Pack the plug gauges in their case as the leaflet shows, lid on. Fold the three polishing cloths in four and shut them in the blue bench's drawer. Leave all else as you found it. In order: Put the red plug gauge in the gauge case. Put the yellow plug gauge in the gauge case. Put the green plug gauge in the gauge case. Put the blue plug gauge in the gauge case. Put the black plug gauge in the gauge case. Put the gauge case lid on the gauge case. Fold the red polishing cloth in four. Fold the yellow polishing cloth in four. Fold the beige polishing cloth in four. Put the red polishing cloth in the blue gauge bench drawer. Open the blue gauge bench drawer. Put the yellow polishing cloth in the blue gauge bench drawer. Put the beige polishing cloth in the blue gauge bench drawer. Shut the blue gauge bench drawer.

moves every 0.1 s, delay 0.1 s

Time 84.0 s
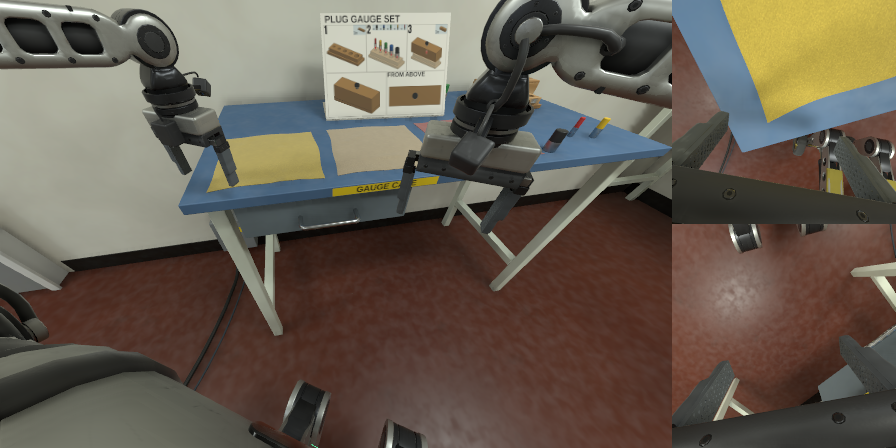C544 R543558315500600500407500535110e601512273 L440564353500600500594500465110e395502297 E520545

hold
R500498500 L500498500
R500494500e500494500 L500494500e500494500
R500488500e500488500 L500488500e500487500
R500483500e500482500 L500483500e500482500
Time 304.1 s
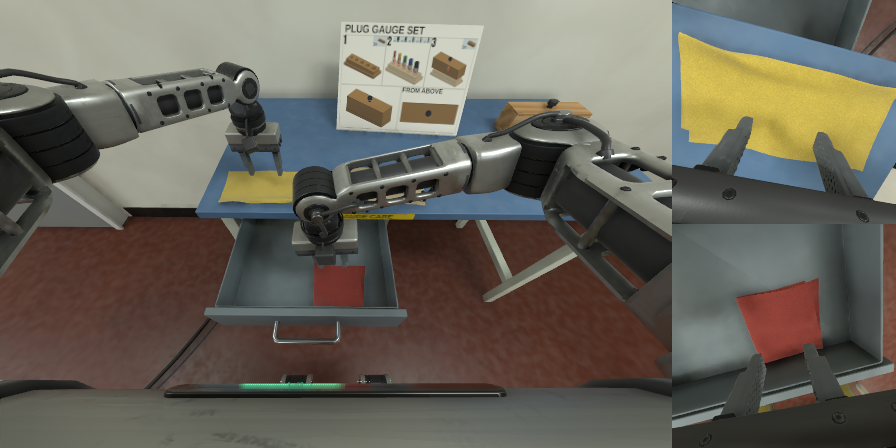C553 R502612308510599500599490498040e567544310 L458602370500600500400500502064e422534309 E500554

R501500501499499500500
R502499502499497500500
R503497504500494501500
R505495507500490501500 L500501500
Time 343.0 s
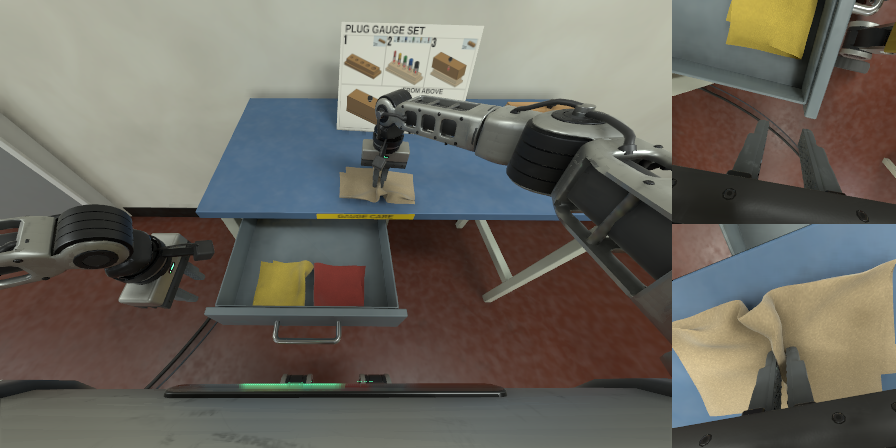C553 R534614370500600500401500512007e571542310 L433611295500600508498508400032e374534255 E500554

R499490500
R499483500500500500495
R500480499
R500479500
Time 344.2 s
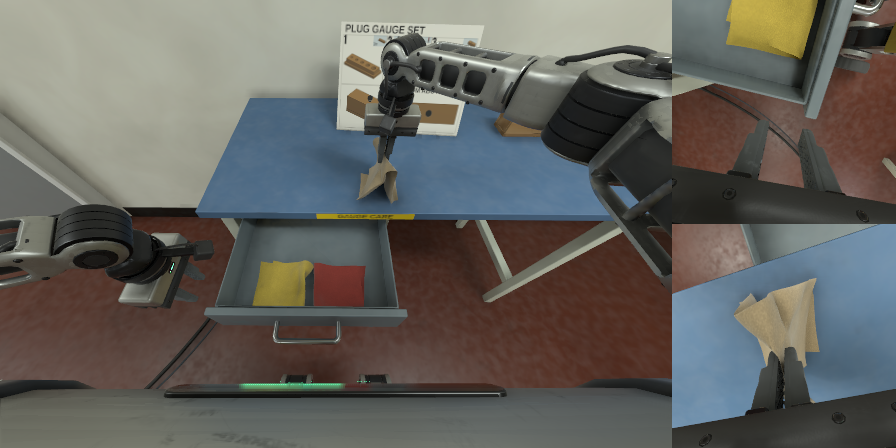C553 R534591370501600500400501508004e575530311 L433611295500600508498508400032e374534254 E500554

R499481498499497500500
R500482499500498500500
R500487499500498500500
R500491500
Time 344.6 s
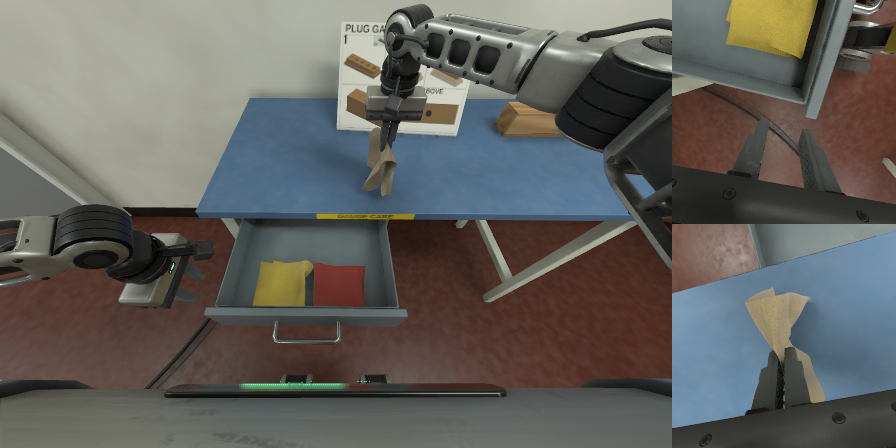C553 R534582369501600500400501504004e576526311 L433611295500600508498508400032e374534254 E500554

R500495500
hold
hold
hold
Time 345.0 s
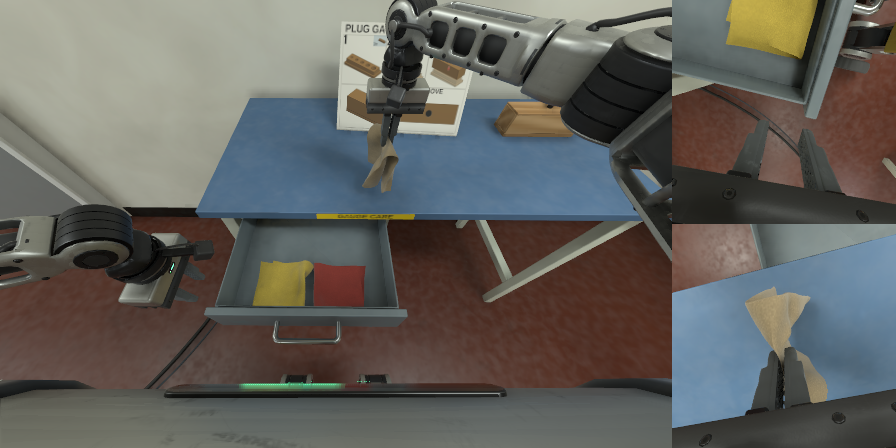C553 R534580369500600500400500502004e576525311 L433611295500600508498508400032e374534254 E500554

hold
hold
hold
hold
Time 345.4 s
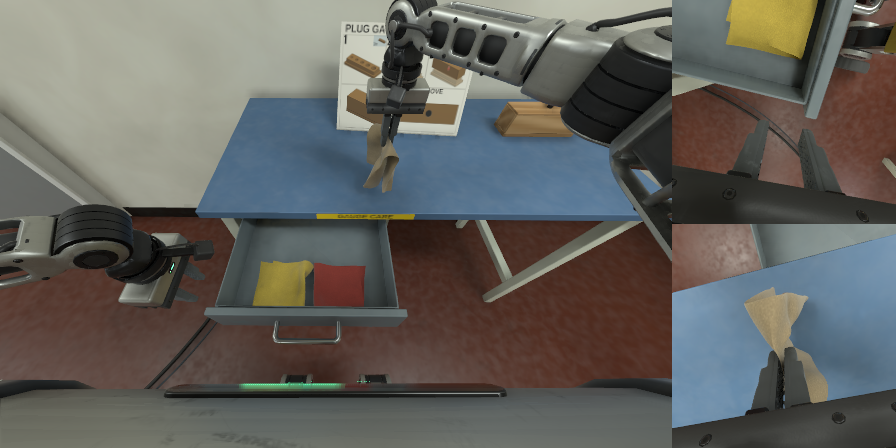C553 R534580369500600500400500503004e576525311 L433611295500600508498508400032e374534254 E500554

hold
hold
hold
hold
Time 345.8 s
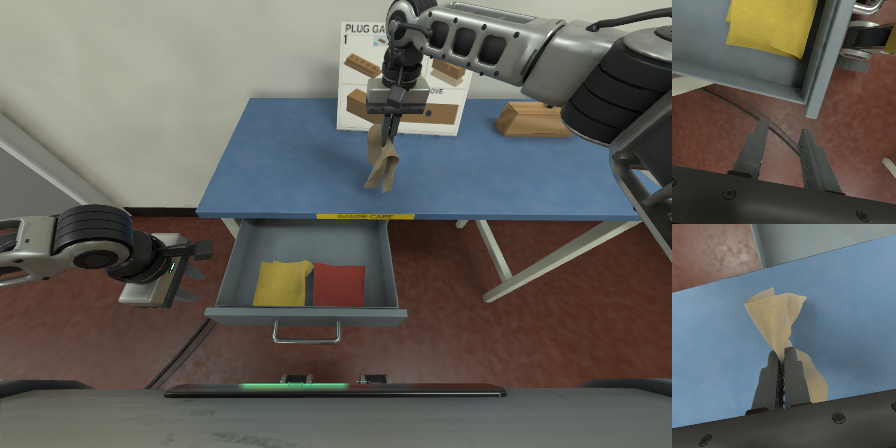C553 R534580369500600500400500503004e576525311 L433611295500600508498508400032e374534254 E500554

R499500496
R499500492
R500499486
R499499481
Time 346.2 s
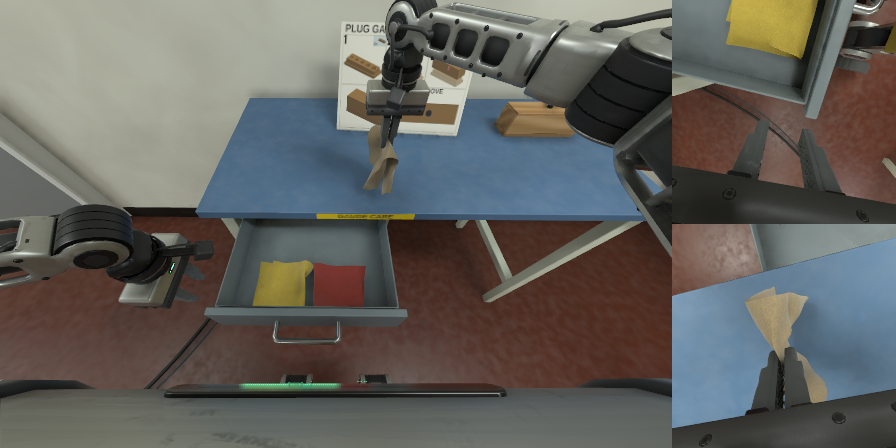C553 R534580367501600500400501503004e578525310 L433611295500600508498508400032e374534254 E500554

R498499478
R498500476
R499500475
R500499475
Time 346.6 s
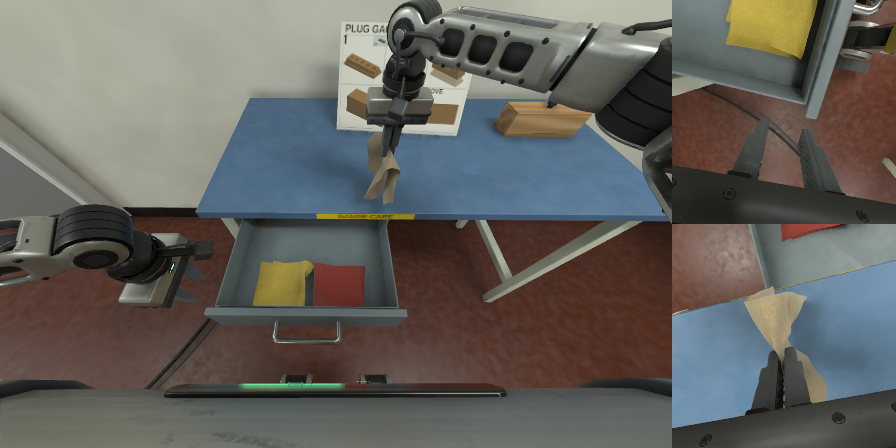C553 R533580358501600500400501503004e585524308 L433611295500600508498508400032e374534254 E500554

R499498475
R499498475
R499498476500499500500
R498498476
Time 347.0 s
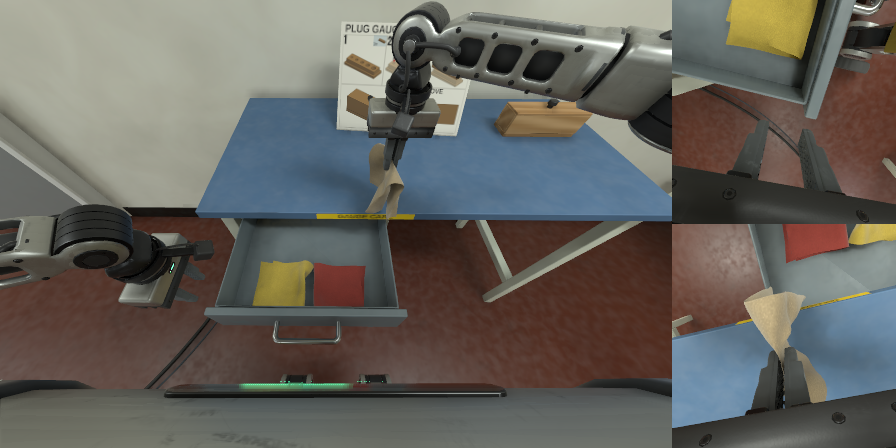C553 R532579348500600500400500503004e591524305 L433611295500600508498508400032e374534254 E500554

R499499476
R499499477
R499501478
R499504479
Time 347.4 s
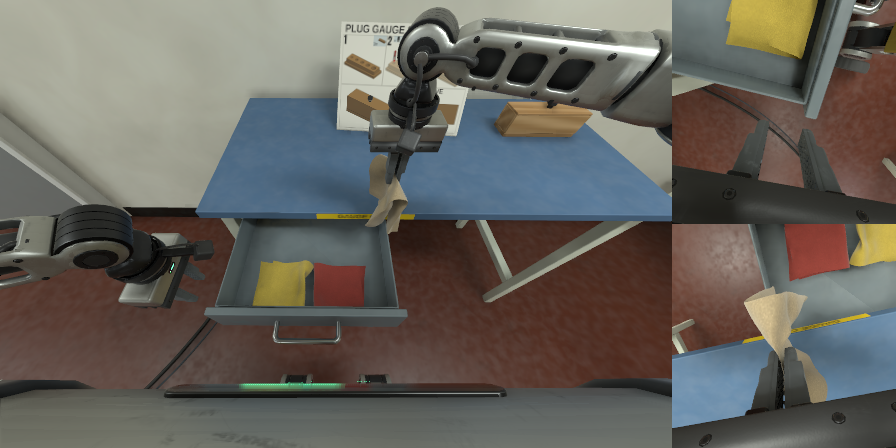C553 R532578336500600501400500502004e596524303 L433611295500600508498508400032e374534254 E500554

R499506482
R500508485e505499497
R500511488e503501498
R500513491 Le500498501
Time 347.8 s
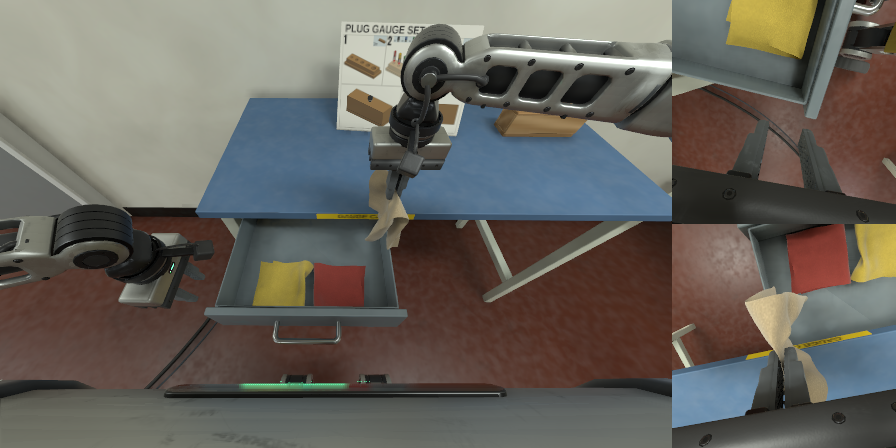C553 R531581328500600500400500502004e598524301 L433611295500600508498508400032e374534254 E500554

R500516494
R500518496
R499522498
R499523500
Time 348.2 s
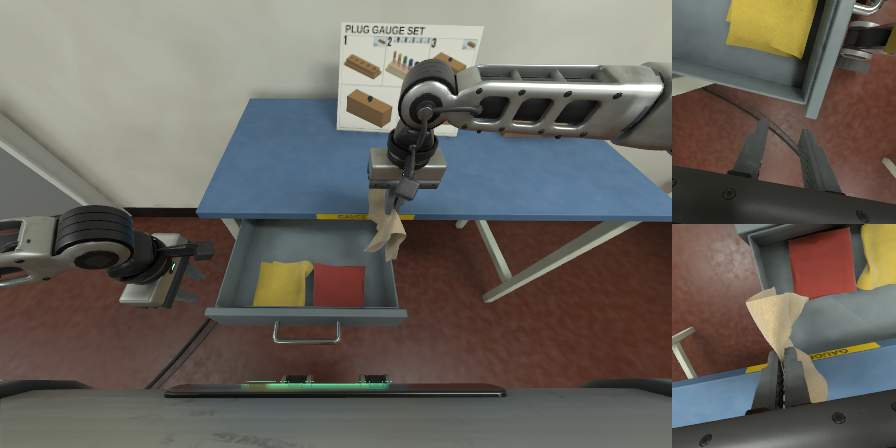C553 R531588325501600500400501502004e599527301 L433611295500600508498508400032e374534255 E500554

R499524501
R499523501
R499524501
R499524501
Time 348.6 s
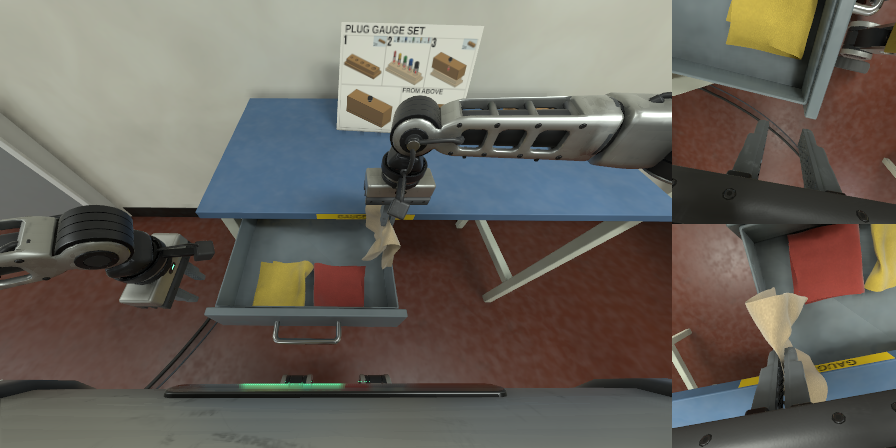C553 R531599325501600500400501502004e598532301 L433611295500600508498508400032e374534255 E500554

R499523502
R499520501
R499515500
R499510500
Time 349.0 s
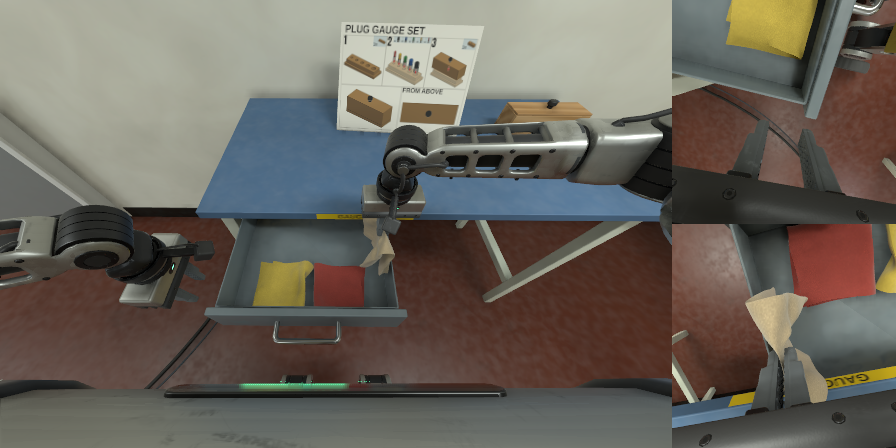C553 R530609325501600500400501502004e596537301 L433611295500600508498508400032e374534255 E500554

R500505500
hold
hold
hold
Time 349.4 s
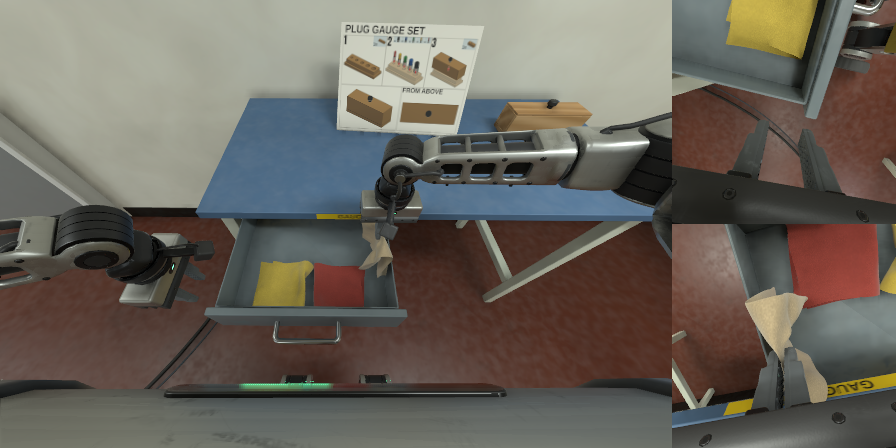C553 R530612325500600500400500502004e596539302 L433611295500600508498508400032e374534255 E500554

hold
hold
hold
R499503501
